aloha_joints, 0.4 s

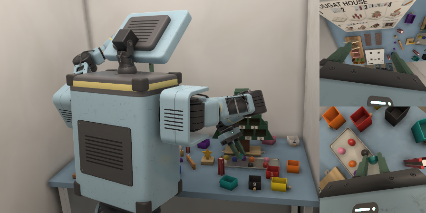R joints 90 22 -111 79 -102 100 -15, 460 -244 68, -14 -57 -81, -97 25 -1, 26. L joints 120 44 -88 81 -76 110 -139, 480 296 414, 0 0 -100, 0 -100 0, 110. Torso joints 519. Base. Camera -937 -793 765, 78 55 -28, 55 -83 -8
[2.086, 0.764, -1.538, 1.422, -1.322, 1.912, -2.434, 1.00, 1.578, 0.381, -1.941, 1.381, -1.777, 1.744, -0.268, 0.24, 0.519, 0.000, 0.000, 0.000]

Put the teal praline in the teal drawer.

[2.083, 0.764, -1.539, 1.422, -1.322, 1.911, -2.435, 1.00, 1.580, 0.506, -1.882, 1.482, -1.672, 1.698, -0.058, 0.22, 0.520, 0.000, 0.000, 0.000]
